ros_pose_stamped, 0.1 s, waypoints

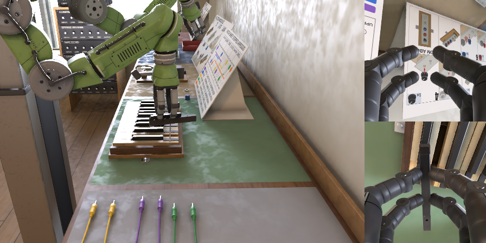R 312 -132 119, -1 0 -100, -16 99 0, 4, tips 19 -9 146, 18 11 146, -18 11 146, -18 -9 145. L 483 525 239, 32 42 -85, -44 86 26, 15, tips 19 16 146, 18 -16 146, -18 -16 146, -18 15 146. Base. Camera 290 -983 486, 8 91 -42, 100 -8 0
right_pose: {position: {x: 0.3124, y: -0.1324, z: 0.1190}, orientation: {x: 0.079, y: -0.997, z: 0.001, w: 0.004}}
right_gripper: {position: 0.0043}
right_thumb: {thumb_x: 0.0185, thumb_y: -0.0094, thumb_z: 0.1457}
right_index: {index_x: 0.0184, index_y: 0.0109, index_z: 0.1460}
right_middle: {middle_x: -0.0184, middle_y: 0.0110, middle_z: 0.1455}
right_ring: {ring_x: -0.0184, ring_y: -0.0094, ring_z: 0.1453}
left_pose: {position: {x: 0.4825, y: 0.5250, z: 0.2388}, orientation: {x: -0.195, y: 0.942, z: 0.181, w: 0.205}}
left_gripper: {position: 0.0153}
left_thumb: {thumb_x: 0.0186, thumb_y: 0.0157, thumb_z: 0.1463}
left_index: {index_x: 0.0184, index_y: -0.0157, index_z: 0.1461}
left_middle: {middle_x: -0.0184, middle_y: -0.0156, middle_z: 0.1465}
left_ring: {ring_x: -0.0184, ring_y: 0.0149, ring_z: 0.1462}
base: {forward: 0.0000, left: 0.0000, turn_left: 0.000}

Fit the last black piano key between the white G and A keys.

right_pose: {position: {x: 0.2598, y: -0.1139, z: 0.0930}, orientation: {x: -0.029, y: -1.000, z: -0.006, w: 0.010}}
right_gripper: {position: 0.0000}
right_thumb: {thumb_x: 0.0185, thumb_y: 0.0203, thumb_z: 0.1273}
right_index: {index_x: 0.0184, index_y: -0.0311, index_z: 0.1150}
right_middle: {middle_x: -0.0184, middle_y: -0.0298, middle_z: 0.1170}
right_ring: {ring_x: -0.0184, ring_y: 0.0287, ring_z: 0.1183}
left_pose: {position: {x: 0.4828, y: 0.5249, z: 0.2388}, orientation: {x: -0.195, y: 0.942, z: 0.180, w: 0.205}}
left_gripper: {position: 0.0148}
left_thumb: {thumb_x: 0.0186, thumb_y: 0.0150, thumb_z: 0.1464}
left_index: {index_x: 0.0184, index_y: -0.0149, index_z: 0.1460}
left_middle: {middle_x: -0.0184, middle_y: -0.0150, middle_z: 0.1466}
left_ring: {ring_x: -0.0184, ring_y: 0.0139, ring_z: 0.1454}
base: {forward: 0.0004, left: -0.0001, turn_left: 0.000}
